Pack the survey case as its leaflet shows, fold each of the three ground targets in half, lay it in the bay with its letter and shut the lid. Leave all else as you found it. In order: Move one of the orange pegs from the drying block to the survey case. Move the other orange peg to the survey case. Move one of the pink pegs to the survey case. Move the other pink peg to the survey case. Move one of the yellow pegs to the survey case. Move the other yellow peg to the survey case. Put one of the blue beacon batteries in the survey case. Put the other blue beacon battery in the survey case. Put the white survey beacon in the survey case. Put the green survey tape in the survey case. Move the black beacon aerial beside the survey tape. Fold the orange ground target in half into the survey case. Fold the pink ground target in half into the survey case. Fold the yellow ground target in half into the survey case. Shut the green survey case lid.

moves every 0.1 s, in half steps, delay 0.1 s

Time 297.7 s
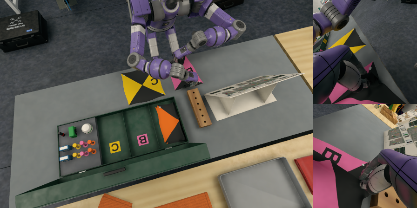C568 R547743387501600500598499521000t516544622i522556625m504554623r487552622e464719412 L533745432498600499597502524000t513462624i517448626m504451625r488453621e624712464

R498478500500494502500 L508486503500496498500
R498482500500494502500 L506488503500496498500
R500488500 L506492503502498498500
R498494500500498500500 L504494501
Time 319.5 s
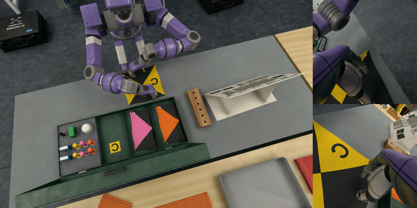C568 R481748368500600500596500527033t514519625i521567625m504568625r487568622e399723394 L460748411499600499596501527057t510504625i521433626m504432625r487433621e551714445

Rt498494501
Rt499494501
Rt499494500
Rt499493500
Rt499492499
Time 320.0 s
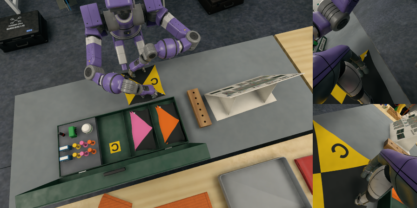C568 R481748368500600500596500527044t512508626i521567625m504568625r487568622e399723394 L460748411499600499596501527060t509508624i521433626m504432625r487433621e551714445

hold
Rt499494499
hold
Rt499497500
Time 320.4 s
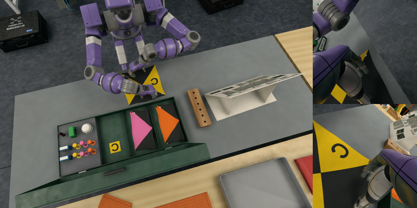C568 R481748368500600500596500527053t511500625i521567625m504568625r487568622e399723394 L460748411499600499596501527060t509508624i521433626m504432625r487433621e551714445

R500502500t499497500
R500502500500500498500t499496499 L500502500
R500504500t499495499 L500506500
R500506500 L502508500
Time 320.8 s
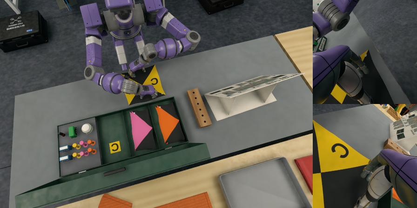C568 R481749368501600501596499527057t509495625i521567625m504568625r487568622e398723394 L460749411499600499596501527060t509508624i521433626m504432625r487433621e551714445

R500510500 L502510500500500502500
R500512500 L500510500
R500510500500500498500 L500510500
R500508500 L500508500
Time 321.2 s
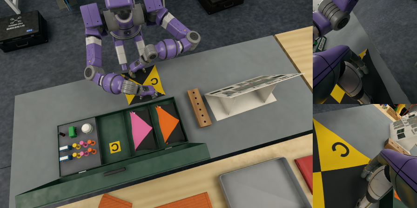C568 R481751368501600501596499527060t509492624i521567625m504568625r487568622e398725394 L460751411498600499596502527060t509508624i521433626m504432625r487433621e551716446

R500506500
L502508500
hold
hold
Rt501499499
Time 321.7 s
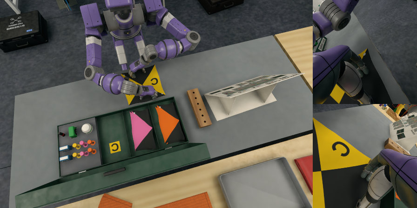C568 R481751368502600500596498527060t509492624i521567625m504568625r487568622e398725395 L460751411498600499596502527060t509508624i521434625m504432625r487433621e551716446

Rt502510502
Rt503512502
Rt503513502
Rt503513502
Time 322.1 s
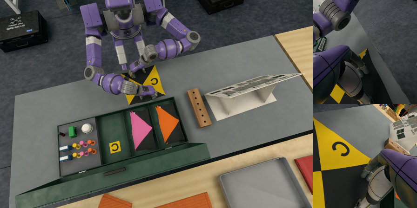C568 R481751368502600500596498527055t510498625i521568625m504568625r487568622e398725395 L460751411498600499596502527060t509508624i521434625m504432625r487433621e551716446

Rt503513501
Rt502513501
Rt502513501m500499500
Rt503513501
hold
R502508500
hold
Lt501500499
Lt502494501
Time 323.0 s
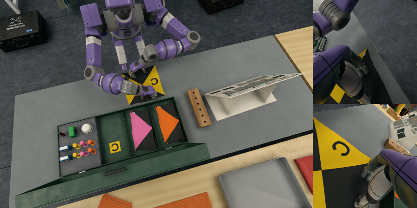C568 R481751368501600500596499527048t511505625i521567625m504568625r487568622e398724394 L460751411498600499596502527060t509508624i521434625m504432625r487433621e551716447

Lt502487502
hold
Lt502488502
Lt502488501
